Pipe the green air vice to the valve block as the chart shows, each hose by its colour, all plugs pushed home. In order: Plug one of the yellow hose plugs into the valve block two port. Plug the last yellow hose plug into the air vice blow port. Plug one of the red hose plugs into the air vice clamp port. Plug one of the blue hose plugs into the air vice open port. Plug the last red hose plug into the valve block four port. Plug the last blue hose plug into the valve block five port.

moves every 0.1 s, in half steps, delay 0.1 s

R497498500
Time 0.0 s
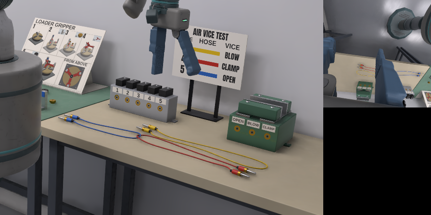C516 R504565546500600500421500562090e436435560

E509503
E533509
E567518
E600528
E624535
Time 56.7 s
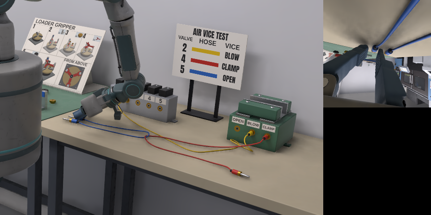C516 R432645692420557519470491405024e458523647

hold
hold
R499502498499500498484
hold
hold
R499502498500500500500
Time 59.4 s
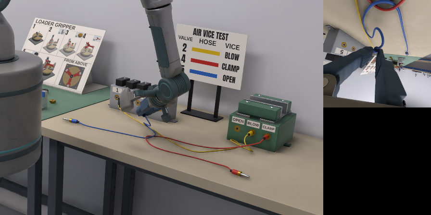C516 R496630675464558573409495460012e483507609

R602496469499538496500
R602496470499538496500
R602496468500540498500
R601496468500540498500
R602498471498540496500
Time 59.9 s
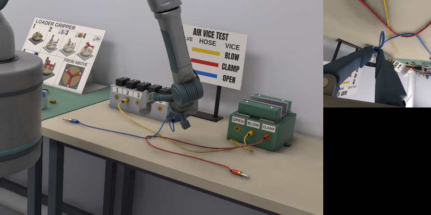C516 R523630667493558581400497493012e487508600

R602498472498540496500
R602498474500540496500
R604500475499540496500
R602502480497540497500
R595504490498538499500
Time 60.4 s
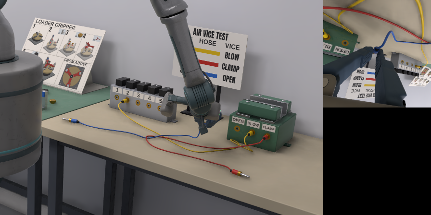C516 R551631660522559578404499528012e489512596

R583506501499534498500
R559506510498522496500
R535504516498510496500
R514502513499504498500
hold
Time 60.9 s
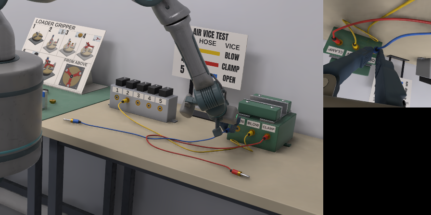C516 R568633662537560571411500546012e489518599

hold
hold
R496496500
hold
R494496501
hold
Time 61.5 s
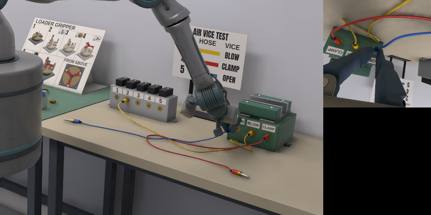C516 R568633662538560571412500547012e489518599

R494496501
hold
hold
hold
R506504503502500499500
R515510508
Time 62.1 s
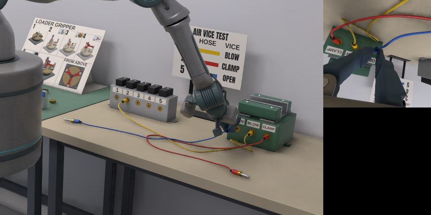C516 R567633662538560571412500547012e489519599

R516508512
R511498517
R511496524
R513496529
R510496522
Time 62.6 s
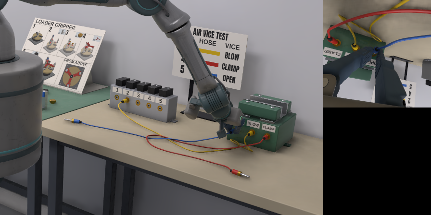C516 R572635667538559571412500547012e488525601

hold
hold
hold
R498494501502498499510
R498494501502498499508
